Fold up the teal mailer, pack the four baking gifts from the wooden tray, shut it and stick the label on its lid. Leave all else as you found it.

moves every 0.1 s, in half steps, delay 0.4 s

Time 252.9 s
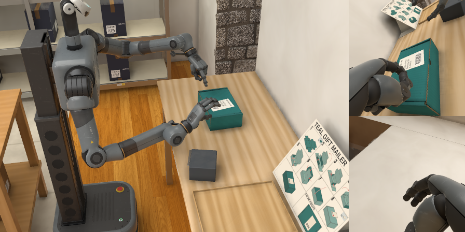C535 R536764635581524554526403505066t517506624i527588625m506588625r484588621e408782579 L523771715509599491431512571000t535423594i530390621m506460565r487462559e424750765

hold
hold
L498500498
hold
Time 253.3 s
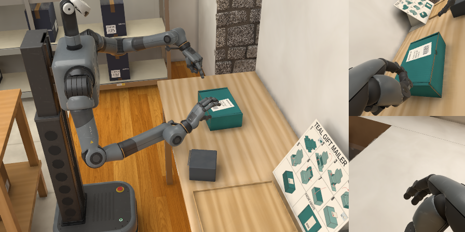C535 R535764635581524554525403505074t517501624i528592625m506592625r483592621e408782579 L519769726511599491425514565000t535423594i530390621m506460565r487462559e414749771

hold
hold
R498498500
R498498502
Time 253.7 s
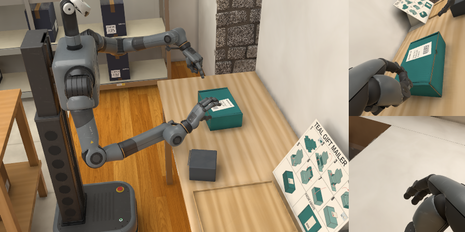C535 R535764635581524554526403505075t517501624i528592625m506593625r483593621e408782579 L519769726510599491425514565000t535423594i530390621m506460565r487462559e414749771

hold
hold
hold
hold
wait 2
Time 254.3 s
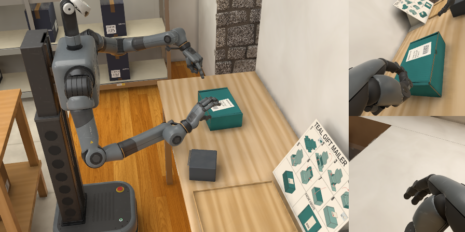C535 R535764635581524554526403505075t517501624i528592625m506593625r483593621e408782579 L519769726510599491425514565000t535423594i530390621m506460565r487462559e414749771

hold
hold
hold
hold
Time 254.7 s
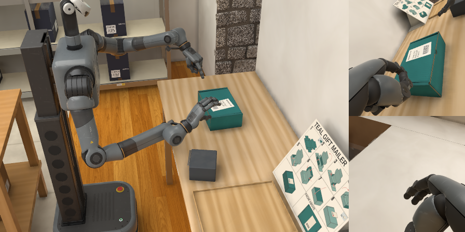C535 R535764635581524554526403505075t517501624i528592625m506593625r483593621e408782579 L519769726510599491425514565000t535423594i530390621m506460565r487462559e414749771

hold
hold
hold
hold
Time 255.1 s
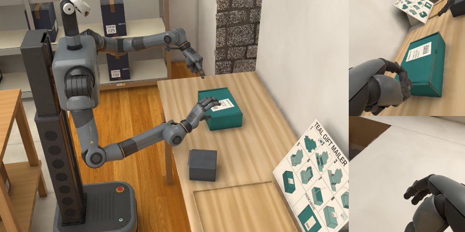C535 R535764635581524554526403505075t517501624i528592625m506593625r483593621e408782579 L519769726510599491425514565000t535423594i530390621m506460565r487462559e414749771

done
